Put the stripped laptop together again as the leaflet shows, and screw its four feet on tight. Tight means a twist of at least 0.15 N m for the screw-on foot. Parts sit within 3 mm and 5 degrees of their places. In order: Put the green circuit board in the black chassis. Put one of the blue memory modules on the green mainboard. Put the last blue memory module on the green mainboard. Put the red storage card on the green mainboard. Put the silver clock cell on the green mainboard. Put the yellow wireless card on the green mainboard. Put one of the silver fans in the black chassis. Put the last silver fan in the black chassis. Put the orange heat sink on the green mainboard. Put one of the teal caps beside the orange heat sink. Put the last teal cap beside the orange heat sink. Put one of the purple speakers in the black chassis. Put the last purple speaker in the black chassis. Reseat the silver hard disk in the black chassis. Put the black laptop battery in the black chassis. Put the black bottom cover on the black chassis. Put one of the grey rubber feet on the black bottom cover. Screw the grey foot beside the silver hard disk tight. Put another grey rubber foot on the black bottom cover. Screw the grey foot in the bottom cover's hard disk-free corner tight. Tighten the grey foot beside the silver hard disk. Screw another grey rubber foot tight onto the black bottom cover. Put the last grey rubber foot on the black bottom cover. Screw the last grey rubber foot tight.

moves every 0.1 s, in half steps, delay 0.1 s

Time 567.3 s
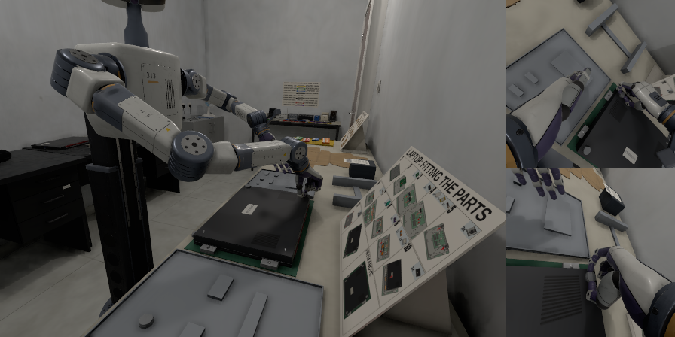C517 R548591454502600502576498565007t512532608i523562609m506545570r490542562l479540556e461539392 L524568489500550414430438464029t556396574i527357597m504346602r482355597l460377585e464514591

Rt507505496i497493496
Ri497493496
Rt502499499i497500499
Rt501498499i499503500
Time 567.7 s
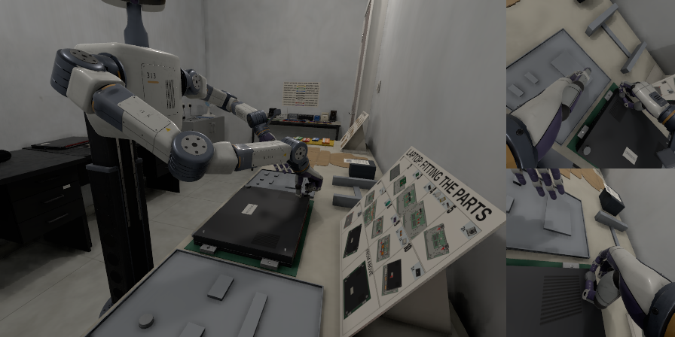C517 R548591454502600502576498565009t517530607i518563608m506545570r490542562l479540556e461539392 L525568489500550414430438464029t556396574i527357597m504346602r482355597l460377585e464514591

R500502503t501497499i500504500
Rt498498499i503503500
Rt493500500i507500500
Rt489502500i511497500
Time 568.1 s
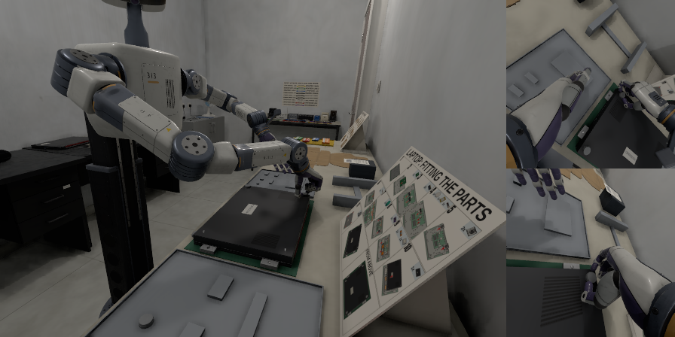C517 R548591454501600502576498565013t515527606i521567609m506545570r490542562l479540556e461539392 L525568489500550414430438464029t556396574i527357597m504346602r482355597l460377585e464514591

Rt489503500i510495500
Rt494504500i505495500
Rt500506499i499494498
Rt505508498i496492497
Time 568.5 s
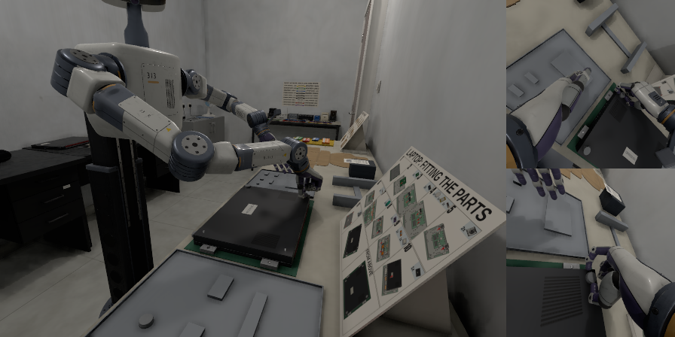C517 R548591454501600502576498565006t505531607i530561608m506545570r490542562l479540556e461539392 L525568489500550414430438464029t556396574i527357597m504346602r482355597l460377585e464514591

Rt506509498i495492497
Rt506506499i496495499
Rt506505498
Rt507505497i496496497
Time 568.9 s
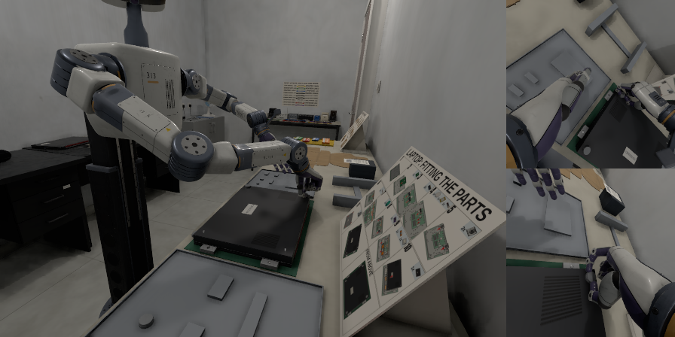C517 R548591454502600502576498565004t507533607i527559609m506545570r490542562l479540556e461539392 L524568489500550414430438464029t556396574i527357597m504346602r482355597l460377585e464514591

Rt508505497i496496497
Rt508505497i495496497
Rt508505497i494495497
Rt507505496
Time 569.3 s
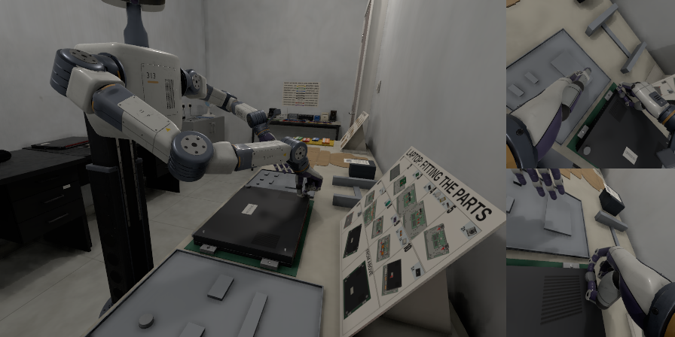C517 R547591454502600502576498565007t513532608i522563609m506545570r490542562l479540556e461539392 L524568489500550414430438464029t556396574i527357597m504346602r482355597l460377585e464514591

Rt507505496i497493496
hold
Rt502498499i499501499
Rt501497499i500504499
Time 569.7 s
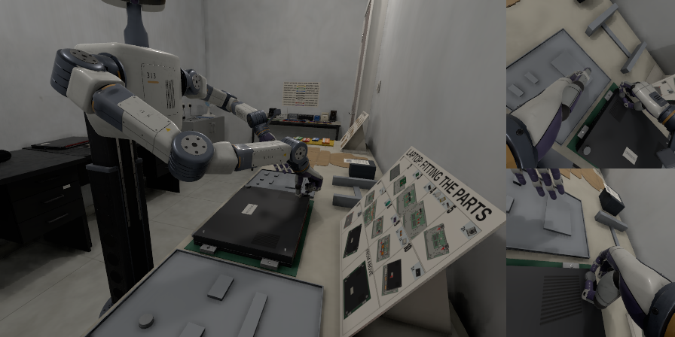C517 R548591454502600502576498565009t517530607i518563608m506545570r490542562l479540556e461539392 L525568489500550414430438464029t556396574i527357597m504346602r482355597l460377585e464515591

Rt499497499i501504500
Rt495499499i505502500
Rt490501500i509499500
Rt488503500i511496500
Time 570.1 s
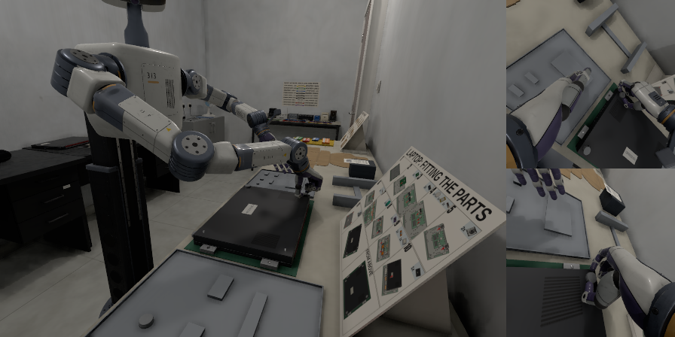C517 R548591454501600502576498565013t512528606i523566608m506545570r490542562l479540556e461539392 L525568489500550414430438464029t556396574i527357597m504346602r482355597l460377585e464514591

Rt491504500i507495500
Rt498505500i502494500
Rt504507499i497492498
Rt506509498i495491497
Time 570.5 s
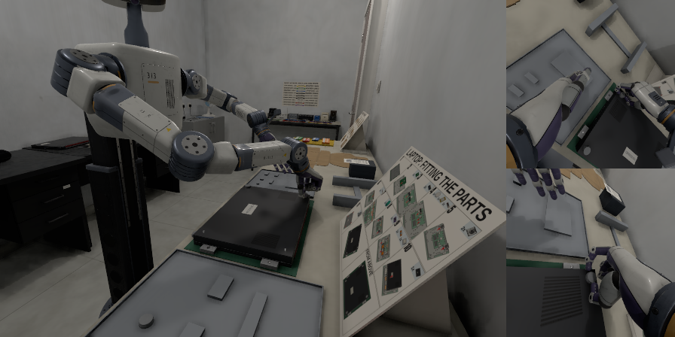C517 R548591454501600502576498565005t505532606i529559608m506545570r490542562l479540556e461539392 L525568489500550414430438464029t556396574i527357597m504346602r482355597l460377585e464514591

Rt507506499i496494498
Ri496496498
Rt507505498i495496497
Rt507505497i495496497
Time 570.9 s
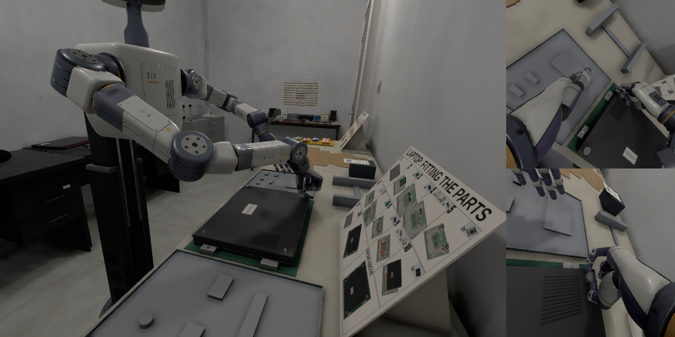C517 R548591454502600502576498565004t508533608i527559609m506545570r490542562l479540556e461539392 L525568489500550414430438464029t556396574i527357597m504346602r482355597l460377585e464514591

Rt508505497i495496497
Rt508505496i495495496
Rt508505496i496494496
Ri496493496
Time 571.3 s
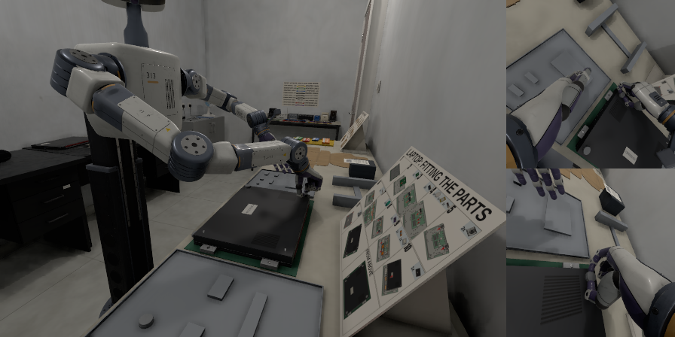C517 R548591454502600502576498565007t514532607i521563609m506545570r490542562l479540556e461539392 L524568489500550414430438464029t556396574i527357597m504346602r482355597l460377585e464514591

Rt505506497
Rt502498499i498500499
Rt502497499i500503500
Rt501497499i500504500
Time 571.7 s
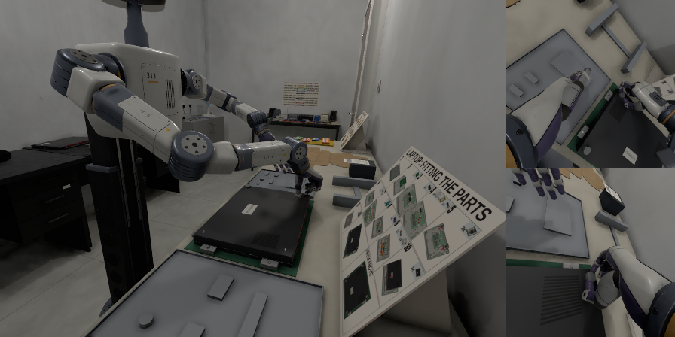C517 R548591454501600502576498565011t517529607i518564608m506545570r490542562l479540556e461539392 L525568489500550414430438464029t556396574i527357597m504346602r482355597l460377585e464515591

Rt498499500i504503500
Rt492500500i508500500
Rt488502500i511497500
Rt489503500i509496500
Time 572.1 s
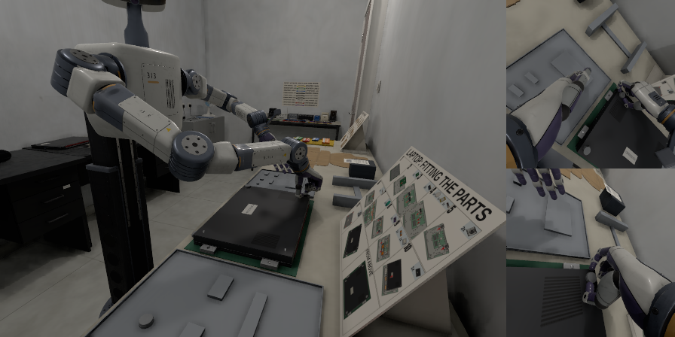C517 R548591454501600502576498565013t510528607i526566609m506545570r490542562l479540556e461539392 L525568489500550414430438464029t556396574i527357597m504346602r482355597l460377585e464514591

Rt495505499i504495499
Rt502507499i499493498
Rt505509498i495491497
Rt507507499i495493498
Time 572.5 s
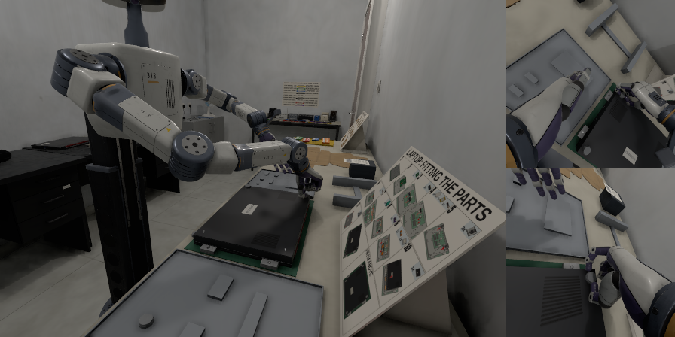C517 R548591454501600502576498565004t506533606i528558607m506545570r490542562l479540556e461539392 L525568489500550414430438464029t556396574i527357597m504346602r482355597l460377585e464514591

hold
Rt507505498
Rt507505497i496496497
Rt508505497i495496497
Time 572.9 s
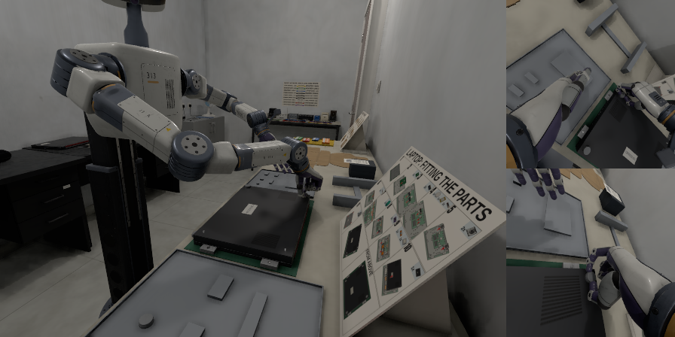C517 R548591454502600502576498565005t508533608i527560608m506545570r490542562l479540556e461539392 L525568489500550414430438464029t556396574i527357597m504346602r482355597l460377585e464514591

Rt508505497i494496497
Rt508505497i495494497
Rt507505496i496493496
Rt506506496
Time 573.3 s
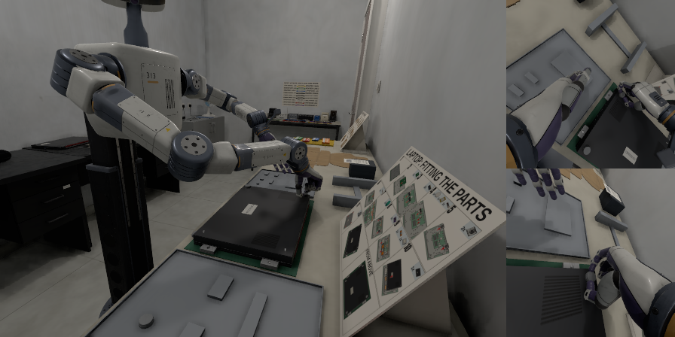C517 R548591454502600502576498565008t515531608i520563609m506545570r490542562l479540556e461539392 L524568489500550414430438464029t556396574i527357597m504346602r482355597l460377585e464514591

Rt503499499i498500499
Rt502498499i499502500
Rt501497499i499504500
Rt499498499i502503500
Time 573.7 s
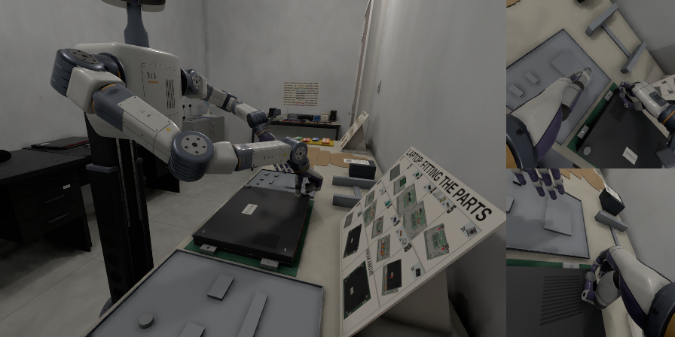C517 R548591454501600502576498565012t518528607i518565609m506545570r490542562l479540556e461539392 L525568489500550414430438464029t556396574i527357597m504346602r482355597l460377585e464515591

Rt494499500i506501500
Rt489501500i510498500
Rt488503500i510496500
Rt492504500i506495500
